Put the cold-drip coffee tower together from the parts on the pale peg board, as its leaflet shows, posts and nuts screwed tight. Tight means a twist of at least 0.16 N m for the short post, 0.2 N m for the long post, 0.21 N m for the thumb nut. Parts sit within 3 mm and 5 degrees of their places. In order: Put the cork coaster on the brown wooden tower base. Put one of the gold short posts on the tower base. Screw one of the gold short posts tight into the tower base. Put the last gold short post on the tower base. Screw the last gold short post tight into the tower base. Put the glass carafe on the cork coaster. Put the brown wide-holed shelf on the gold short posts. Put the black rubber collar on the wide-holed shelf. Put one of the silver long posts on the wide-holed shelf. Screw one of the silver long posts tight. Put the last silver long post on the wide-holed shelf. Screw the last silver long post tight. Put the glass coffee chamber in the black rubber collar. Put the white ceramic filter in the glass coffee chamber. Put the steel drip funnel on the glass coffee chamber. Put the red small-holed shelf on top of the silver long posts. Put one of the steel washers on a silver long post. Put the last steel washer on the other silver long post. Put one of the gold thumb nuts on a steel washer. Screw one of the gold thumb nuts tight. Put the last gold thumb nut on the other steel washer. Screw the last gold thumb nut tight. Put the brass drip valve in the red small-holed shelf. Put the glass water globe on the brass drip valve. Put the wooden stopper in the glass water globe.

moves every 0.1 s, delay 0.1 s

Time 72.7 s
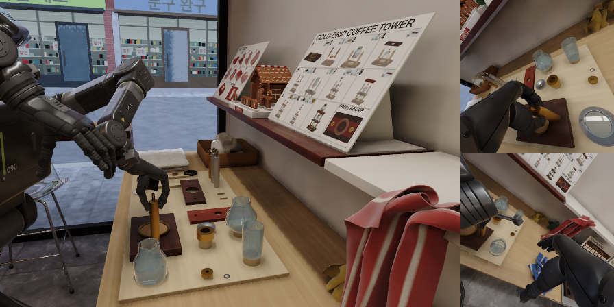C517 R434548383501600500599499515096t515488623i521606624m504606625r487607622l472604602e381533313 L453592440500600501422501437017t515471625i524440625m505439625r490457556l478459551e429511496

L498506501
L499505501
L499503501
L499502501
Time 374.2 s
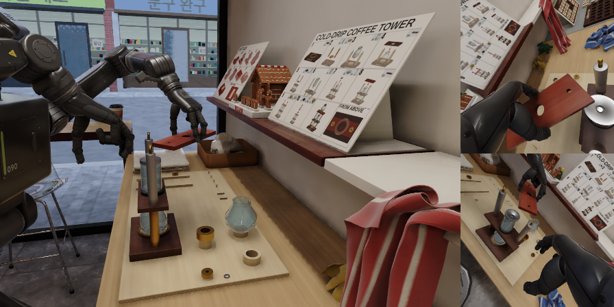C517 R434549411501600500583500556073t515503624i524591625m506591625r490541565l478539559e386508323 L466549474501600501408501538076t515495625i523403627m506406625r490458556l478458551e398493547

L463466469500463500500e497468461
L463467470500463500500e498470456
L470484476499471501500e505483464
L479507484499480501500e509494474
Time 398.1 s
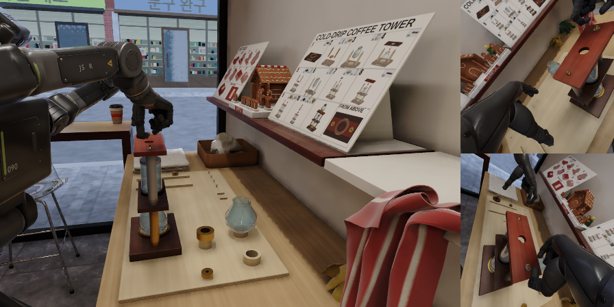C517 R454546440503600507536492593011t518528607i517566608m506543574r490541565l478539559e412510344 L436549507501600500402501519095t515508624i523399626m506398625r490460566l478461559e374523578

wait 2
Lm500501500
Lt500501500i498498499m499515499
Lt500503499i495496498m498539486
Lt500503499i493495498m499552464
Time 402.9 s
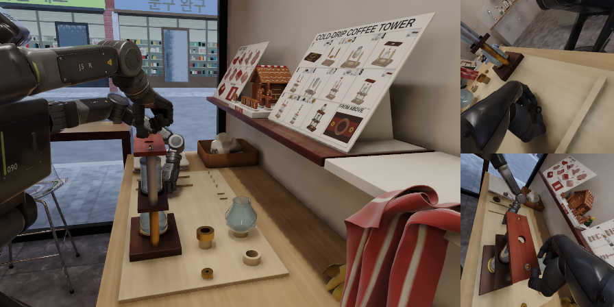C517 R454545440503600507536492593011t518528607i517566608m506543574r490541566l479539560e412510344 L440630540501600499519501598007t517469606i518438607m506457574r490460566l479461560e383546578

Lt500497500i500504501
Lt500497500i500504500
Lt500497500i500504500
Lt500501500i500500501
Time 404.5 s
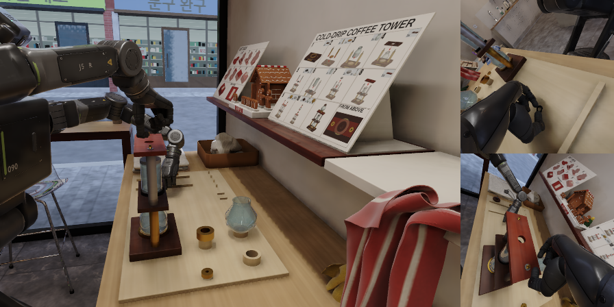C517 R455545440503600507536492593011t518528607i517566608m506543574r490541566l479539560e412510344 L440625540500600499519501598003t517466606i518442608m506456565r490459558l479460553e380545579

Lr500499501l500500501
Lm500500502r500499502
L499491499l501500501
L499479499
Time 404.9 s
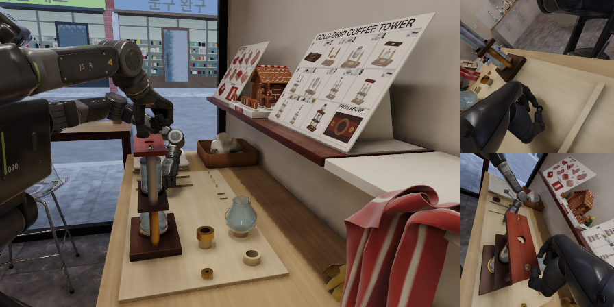C517 R455545440503600507536492593011t518528607i517566608m506543574r490541566l479539560e412510344 L440624540500600499519501598002t517466606i518442608m506456567r490458560l478459554e380544579

L499467499
L498459499
L498455497
L499454496
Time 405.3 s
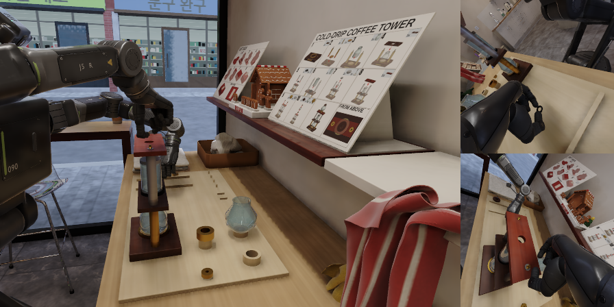C517 R455545440503600507536492593011t518528607i517566608m506543574r490541566l479539560e412510344 L439608540501600499519501598002t517466606i518442608m506456567r490458560l479459554e375542580

L499455494e497492501
L499455490499500501500t500497498i501504498e500490501
L500457486498500501500t500497499i501503499
L500460482497500501500
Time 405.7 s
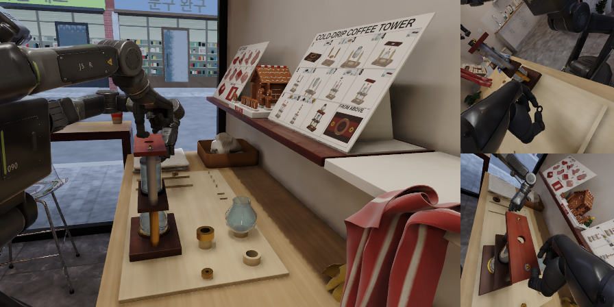C517 R455545440503600507536492593011t518528607i517566608m506543574r490541566l479539560e412510344 L440589536500600498519502598002t517466606i519442608m506456567r490458560l479459554e374539580

L500462478496500501500
L501463473496500501500i500503498m500500501
L501466470496500501500
L502468468495500501500
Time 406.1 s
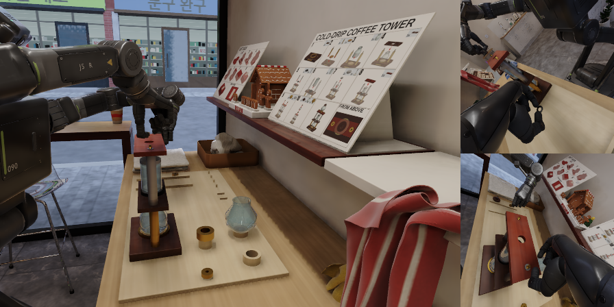C517 R455545440503600507536492593011t518528607i517566608m506543574r490541566l479539560e412510344 L440574526499600492519508598002t517466607i518442608m506456568r490458560l479459554e378536579

L502470466494500501500e512487494
L503473463494500501500
L503475462494500501500
L502476462494500501500
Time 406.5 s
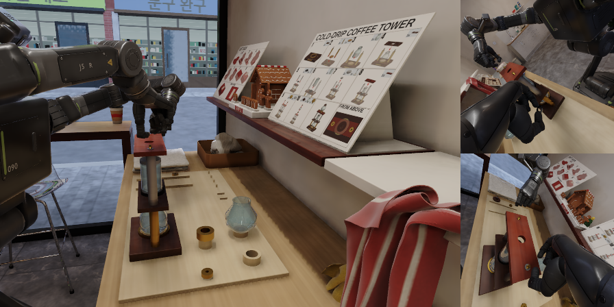C517 R455545440503600507536492593011t518528607i517566608m506543574r490541566l479539560e412510344 L441563510497599484519516597002t517466607i518442608m506456568r490458560l479459554e385530576

L501477463494500501500
L501476462494500501500
L501475462494500501500e516487489
L501475461494500501500e516486488
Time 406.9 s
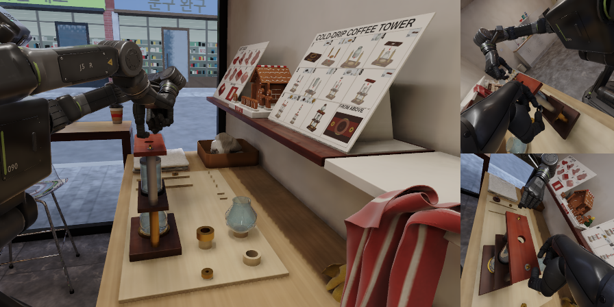C517 R455545440503600507536492593011t518528607i517566608m506543574r490541566l479539560e412510344 L442553494495597476518525595002t517466607i518442608m506456568r490458560l479459554e392526572

L501478462494500500500e517491488
L501483464494500501500e517500490
L500492472495500501500e515508493
L500506485i501504498e510513497
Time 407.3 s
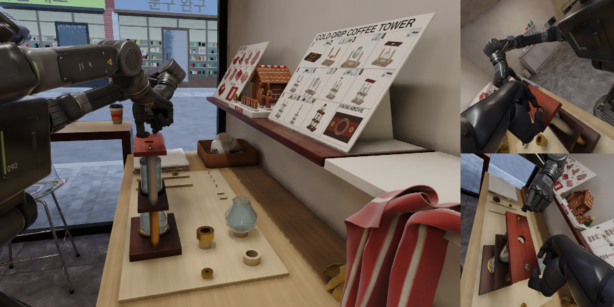C517 R455545440503600507536492593011t518528607i517566608m506543574r490541566l479539560e412510344 L443546479494595469518532593002t517466607i518442608m506456568r490458560l479459554e399525567

L499511495m500500499r500500499e503511501
L499508499i500503499e499505502
Lr500501500
Lm500500501r500500501
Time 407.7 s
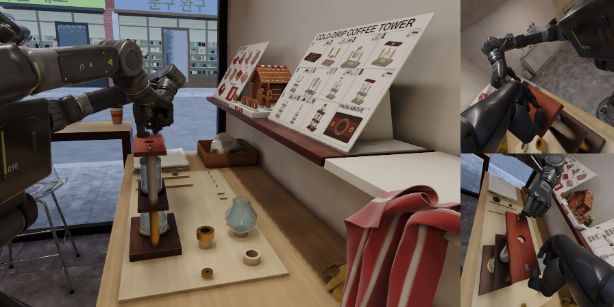C517 R455546440503600507536492593011t518528607i517566608m506543574r490541566l479539560e412510344 L443550478494594468518533593002t517466607i518442608m506456567r490458560l479459554e400528567

L499499499
hold
hold
L500501499
L501503499
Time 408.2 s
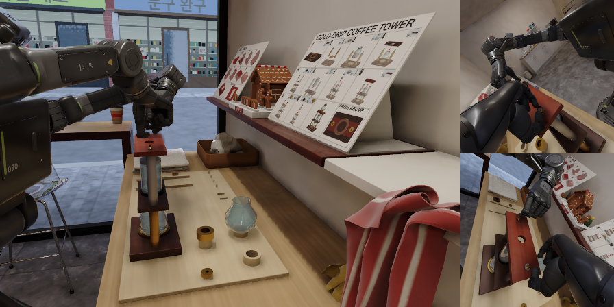C517 R455545440503600507536492593011t518528607i517566608m506543574r490541566l479539560e412510344 L443550478494594468518533593002t517466607i518442608m506456568r490458560l479459554e400528567

L501504499
L500504499
L499503499
L498502499
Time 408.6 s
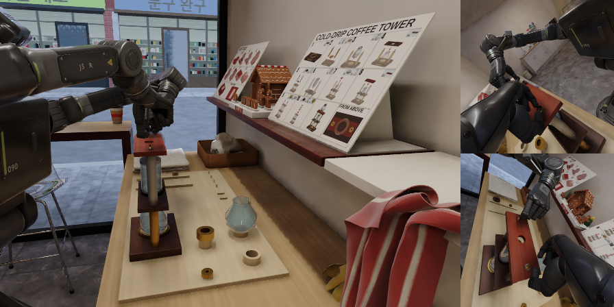C517 R455545440503600507536492593011t518528607i517566608m506543574r490541566l479539560e412510344 L444552478494594468518533593002t517466607i518442608m506456568r490458560l479459554e400528567

hold
hold
L499501498
L498501497i501504498
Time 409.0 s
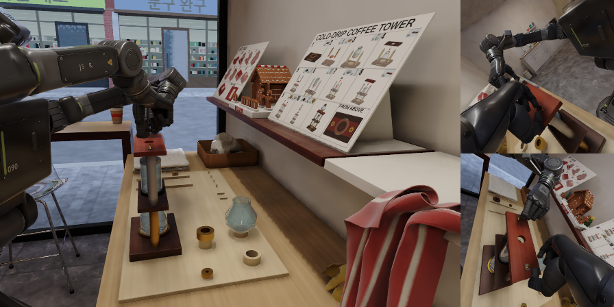C517 R455545440503600507536492593011t518528607i517566608m506543574r490541566l479539560e412510344 L444552478494594468518533593002t517466607i518442608m506456568r490458560l479459554e400529567

L498501496m500500499r500500499
L498501496t501496498i501504498
L498501496m500500498r500500498l500500499
L498500496t500497499i500503499
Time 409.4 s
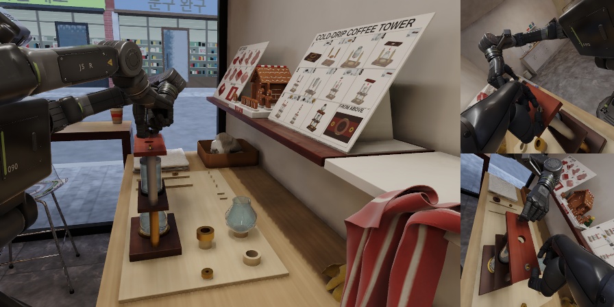C517 R455545440503600507536492593011t518528607i517566608m506543574r490541566l479539560e412510344 L444553477494594468518533593003t517467607i519443607m506456567r490458559l479459554e401529567

L498500497504500499500t500496498r500500499
L499500497509500498500i500503499
L499501497512500497500
L499502498513500497500t501495498m500500499r500499499
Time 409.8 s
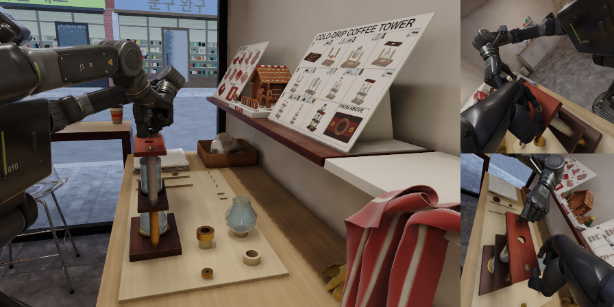C517 R455545440503600507536492593011t518528607i517566608m506543574r490541566l479539560e412510344 L444553477496597477518523596002t517467607i519443607m506456566r490458559l479459553e402526565

L499502499513500497500l500499499e505484491
L499502499512500498500
hold
L499502500
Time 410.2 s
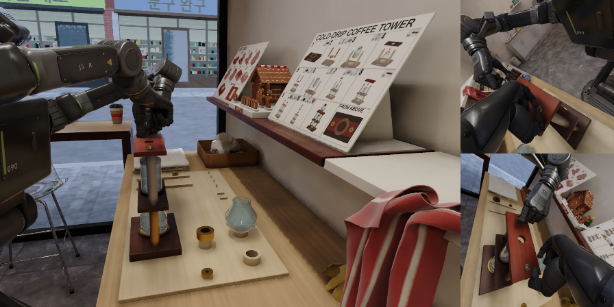C517 R455545440503600507536492593011t518528607i517566608m506543574r490541566l479539560e412510344 L444553477499600492519508598002t517467607i519443607m507456565r490458558l478459552e404520562

hold
hold
L499502500501500500500t500498499i500502500
Lt500501500i500501500
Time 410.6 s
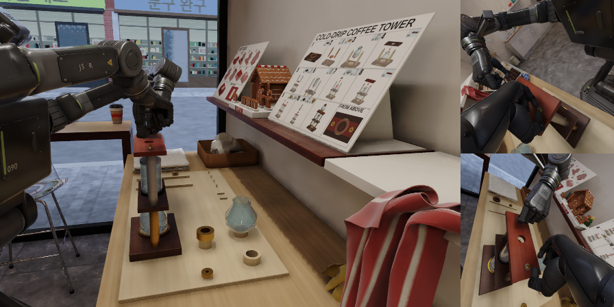C517 R455545440503600507536492593011t518528607i517566608m506543574r490541566l479539560e412510344 L444553477499600493519507598002t517467607i519443607m507456565r490458558l478458552e404520562

Li500499500
Lt500502500i500498500
Lt500503500i499497500
Lt500505500i499493500m500501504r500502503l500501502
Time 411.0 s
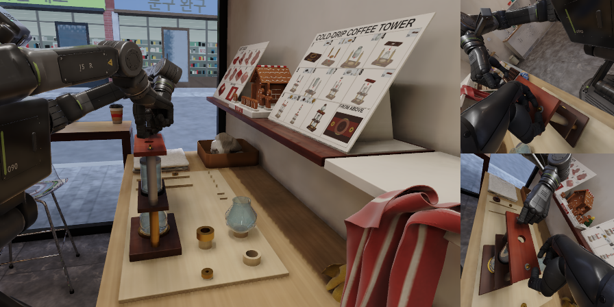C517 R455545440503600507536492593011t518528607i517566608m506543574r490541566l479539560e412510344 L444554477499600493519507598005t517469606i518441607m507456565r490458558l478458552e404520562

Lt500503500m500500506r500501505l501503503
Li499496501m500500506l501502504
Lm500500505r500500503l500500502
Lr500500502l500500502
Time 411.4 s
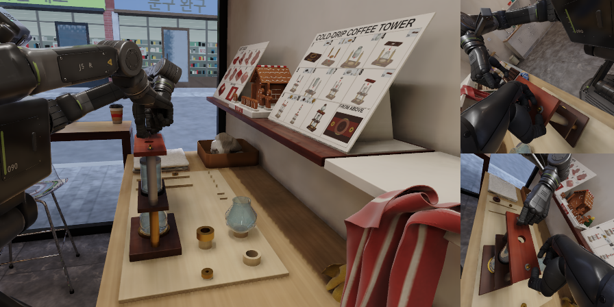C517 R455545440503600507536492593011t518528607i517566608m506543574r490541566l479539560e412510344 L444554477499600493519507598011t517472607i517435608m507457572r490459563l479461556e404520562

L499494499r500500502l500500502
L498486499m500500501r500500502
L498481499l500500502
L499481499r500501501
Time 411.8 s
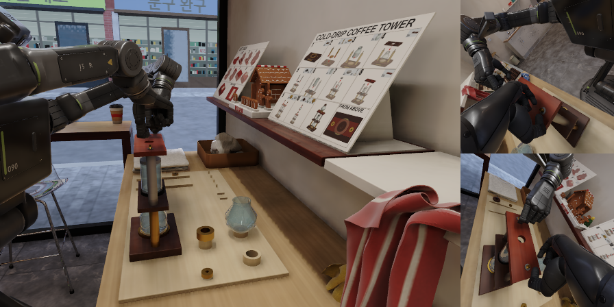C517 R455545440503600507536492593011t518528607i517566608m506543574r490541566l479539560e412510344 L444550477499600493519507598011t517472607i517435608m507457574r490459565l478461558e404519561

L500486499
L499492500
L499496500
hold
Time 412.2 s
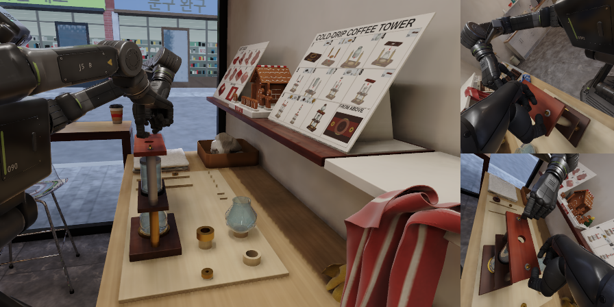C517 R455545440503600507536492593011t518528607i517566608m506543574r490541566l479539560e412510344 L444546477499600493519507598011t517472607i517435608m507457574r490460566l478461559e404518560

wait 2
Rt500497504i500504506m500500504
Rt500487513i498516515m499504521
Rt500473517i502530516m498525542
Rt499467512i505531509m499549543
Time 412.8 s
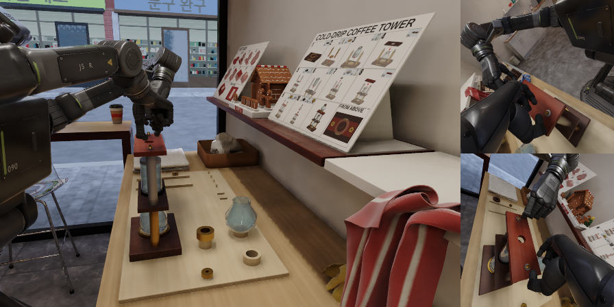C517 R455545440503600507536492593037t518515620i516584623m505548599r490541566l479539560e412510344 L444546477499600493519507598011t517472607i517435608m507457574r490460566l478461559e404518560

Rt499473503i507521501m501557526
Rt498486498i505509498m502535507
Rm501518500
hold
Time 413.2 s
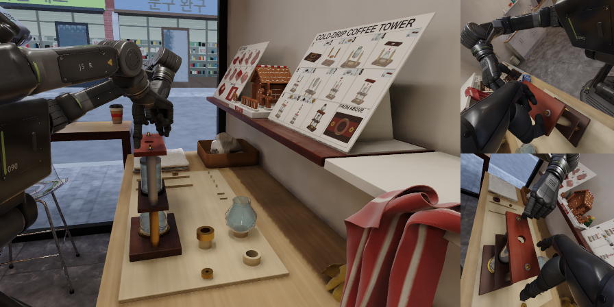C517 R455545440503600507536492593096t516488623i523602625m506603625r490541566l479539560e412510344 L444546477499600493519507598011t517472607i517435608m507457574r490460566l478461559e404518560

hold
hold
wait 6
R505492495499500500500 L497500507500491500500e488499509
R512489490t499507502i501500500m500496501 L494501516501482500500e476500518
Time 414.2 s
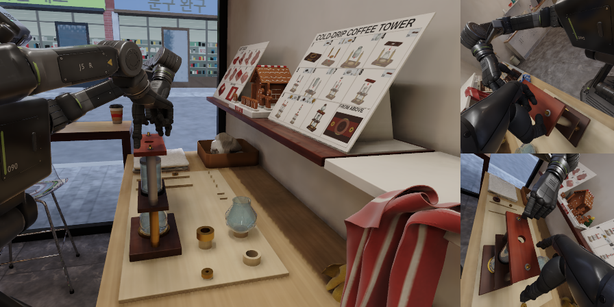C517 R456545439503600506536493593096t516488623i523601626m506606625r490541566l479539560e412510344 L444546478499600493514507599011t517472607i517435608m507457574r490460566l478461559e403518562

R523507483499500501500t499513501i500494499m500491500e503508499 L490502526502472500500e465504526
R533532476498500501500t500515501i500491499m500488500e507519496 L489502532502465501500e458508528
R539544473498500501500t500511500i500492499m500488500e510527496 L490503534502461501500e456511526
R540546474498500500500t500510500i500491500m500488500e511528499 L490503533502460501500e458513522
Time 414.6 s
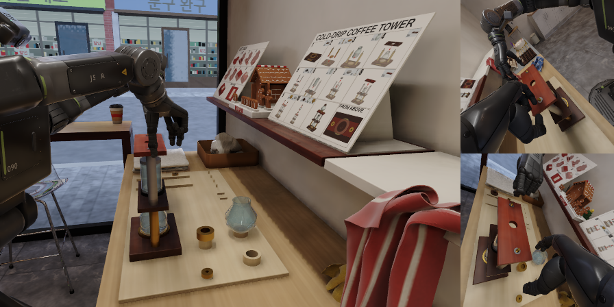C517 R468554430502600504536495593075t515503625i523592625m506594625r490541566l479539560e415517343 L440547492501600496467504594011t517472607i517435608m507457574r490460566l478461559e386521573

R539546473498500500500t500512500i500488500m500488500e511528500 L490502533502461501500
R536547473498500500500t500511500i500488500m500488500e510526502 L490501532503464501500
R532550477498500500500t500503500i500496500m500495500 L492501524502472500500
R529555481t500502500i500496500m500495500 L494501515502480500500
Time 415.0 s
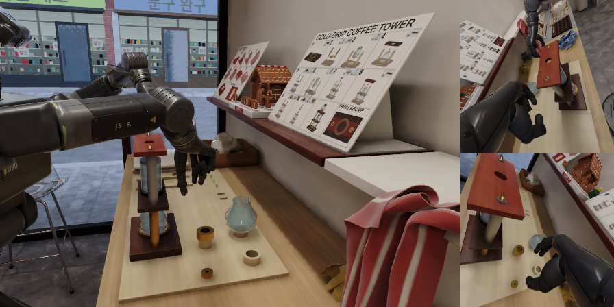C517 R484575419501600501536498593050t515515625i523580625m506580625r490541566l479539560e419529344 L437549505501600499425502566011t517472607i517435608m507457574r490460566l478461559e373527579

R522560486499500500500t500502500i500498500m500498500r500500499 L497500507501490501500
R513562490t501513498i500493499m500494499r500500498l500500498e507531505 L499499501501497501500
R506561496t500500499i500499500m500499500r500499500l500499500e506528506
R502558499t500498500r500500501e504528506
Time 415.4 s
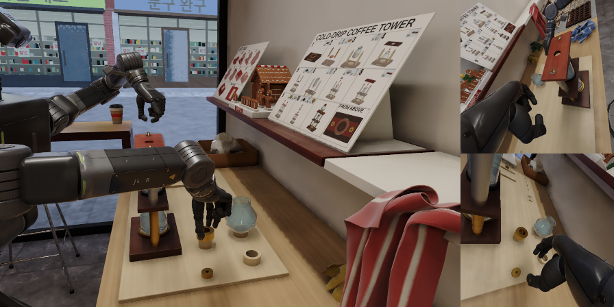C517 R491602415500600500536499593039t516522624i523575625m506576625r490540565l479539559e423542347 L436549507501600500419500558011t517472607i517435608m507457574r490460566l478461559e372527579

R500546499r500500501l500500501e502524505
R499531499
R499516499
R499507500
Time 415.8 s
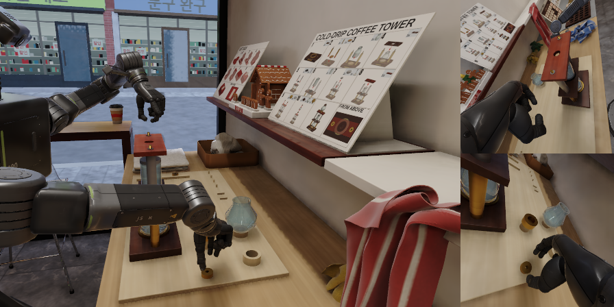C517 R492617415500600500536499593046t515517624i523577625m506577625r490540566l479539560e423550349 L436549507500600500419500559011t517472607i517435608m507457574r490460566l478461559e372527579

hold
hold
hold
R498506499
R498515498
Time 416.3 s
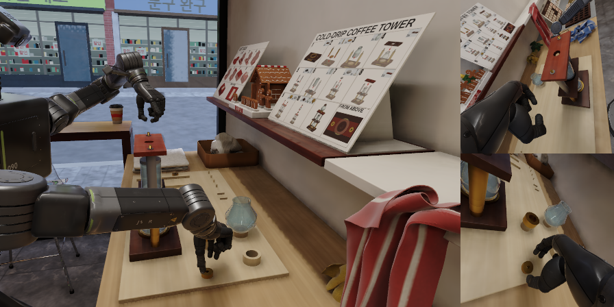C517 R492618415501600500536499593046t515517624i523577625m506577625r490540566l479539560e423551349 L436549507500600500419500559011t517472607i517435608m507457574r490460566l478461559e372527579

R499518498
R500515499
R499509500
hold
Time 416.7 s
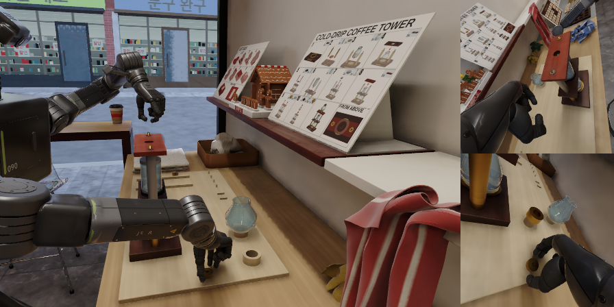C517 R491625415500600500536499593046t515517624i523577625m506577625r490540566l479539560e423555350 L436549507500600500419500559011t517472607i517435608m507457574r490460566l478461559e372527579

hold
Rt500504500i500497500m500497500
Rt500506500i500495500m500495500
Ri500495500
Rt500504500i500495500m500495500
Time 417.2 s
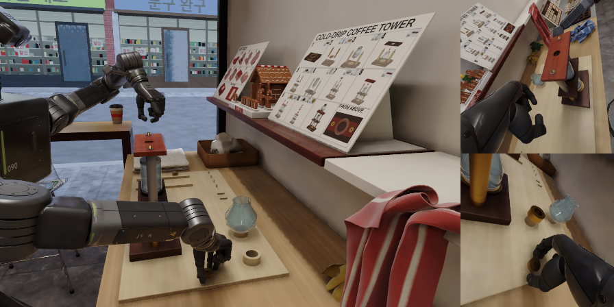C517 R491625415501600500536499593038t515521624i523573625m506574625r490540566l479539560e423555350 L436549507500600500419500559011t517472607i517435608m507457574r490460566l478461559e372527579

Rt500504500i500495500m500495500
Rt500504500i500495500m500495500
Rt500504500i500495500m500495500
Rt500504500i500495500m500495500
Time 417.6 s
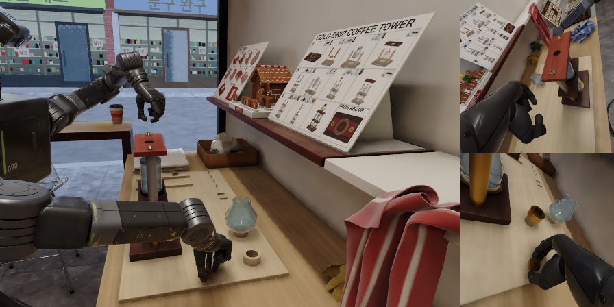C517 R491625415501600500536499593028t515525624i523567625m506568625r490540566l479539560e423555350 L436549507500600500419500559011t517472607i517435608m507457574r490460566l478461559e372527579

Rt500499500i500499500m500495500
Rm500495500
Rt500505499i500497499m500499499
Rt501512498i500494499m500498499r500500498l500500498
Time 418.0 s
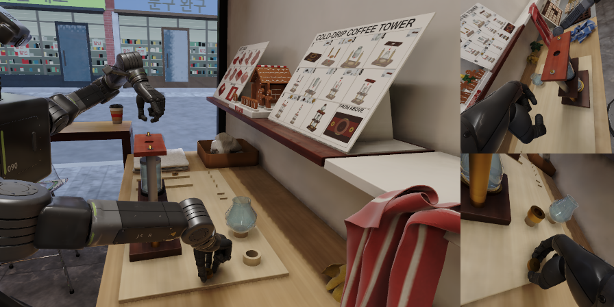C517 R492625415501600500536499593026t515524625i524566626m506563626r490540566l479539560e423555350 L436549507500600500419500559011t517472607i517435608m507457574r490460566l478461559e372527579

Rm500499499r500500497l501500497
R499497499t501512497i499494498m500496498r500500497
R499485500r500500497l501501497
R500471500i499493498r500500497e500481496
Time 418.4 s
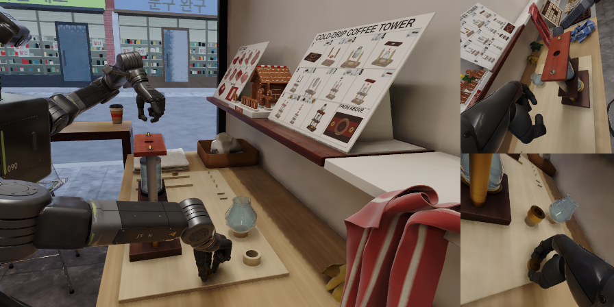C517 R491625415501600500536499593023t515527624i524565626m506564625r490540563l479539557e423554349 L436549507500600500419500559011t517472607i517435608m507457574r490460566l478461559e372527579

R500459500r500500497l500500498
R499454499r500500497l500500498 L498499500
R498453499t501512497l500500498
R498453498i498493498r500501497l500501498e497474496
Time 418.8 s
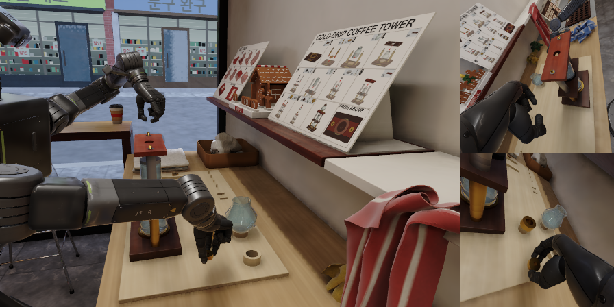C517 R492608415501600500536499593023t515527624i525565625m506564625r490540560l479540554e423544347 L436549507500600500419500559011t517472607i517435608m507457574r490460566l478461559e372527579

R499451498m500495498l500501498e498475498
R500451498i498492498e498476500
R499453499t501513497r500501499l500501499
R498451500500499500500
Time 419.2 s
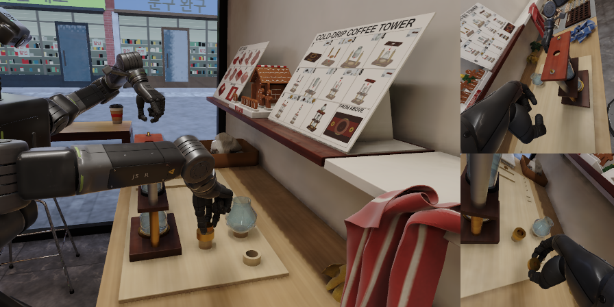C517 R492587415501600501536499593023t515527624i524565626m506563625r490541557l478541552e422534346 L436549507500600500419500559011t517472607i517435608m507457574r490460566l478461559e372527579

R496453501500497500500r499501499
R494453503500494500500t501514496r499501499
R490456506499490500500e502482510
R486458509500487500500r500501499e502481511
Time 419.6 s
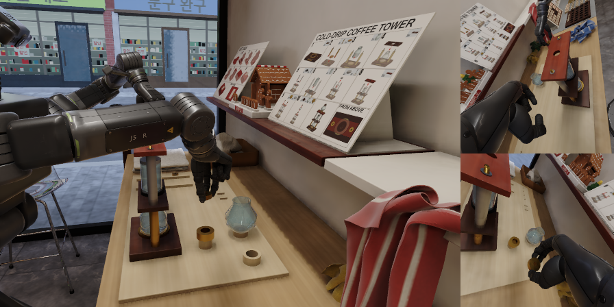C517 R490568416501600500530499595022t515527624i524565626m506564625r490542556l478542551e422527349 L436549507500600500419500559011t517472607i517435608m507457574r490460566l478461559e372527579

R478458514500480500500i499491497m500494498
R472459516500473500500
R465464522500464501500
R460470526500457501500e510489532
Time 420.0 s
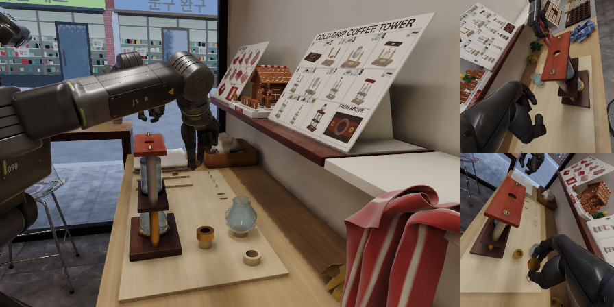C517 R480551422501600501497499600022t515527624i524565625m506563625r490543556l478542551e424521356 L436549507500600500419500559011t517472607i517435608m507457574r490460566l478461559e372527579

R456477528500454500500
R454482528500453500500
R455487525500455501500
R460491521500460501500e507497532
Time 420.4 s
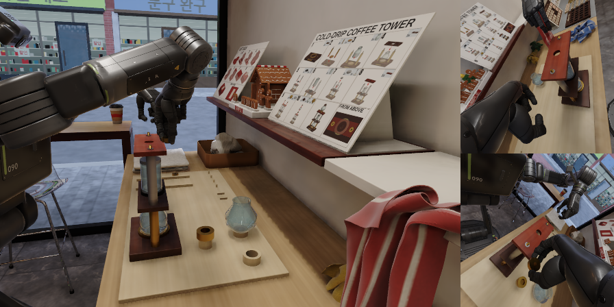C517 R462542435501600501436500577022t515527624i524565625m506563625r490543556l478542551e428518370 L436549507500600500419500559011t517472607i517435608m507457574r490460566l478461559e372527579

R475503512500474501500e504499519
R488514505500488501500 L499498498
R496513500
R498506499500499500500
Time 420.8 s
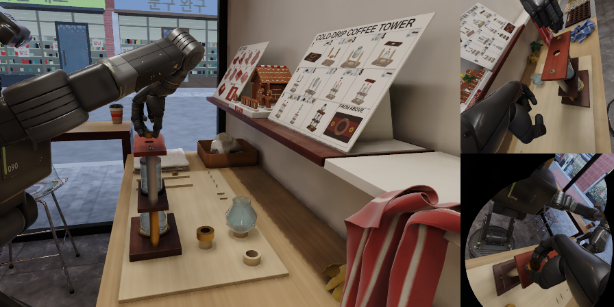C517 R452544440500600501415499552022t515527624i524565625m506563625r490543556l478542551e429520374 L436549507500600500419500559011t517472607i517435608m507457574r490460566l478461559e372527579

hold
hold
hold
hold
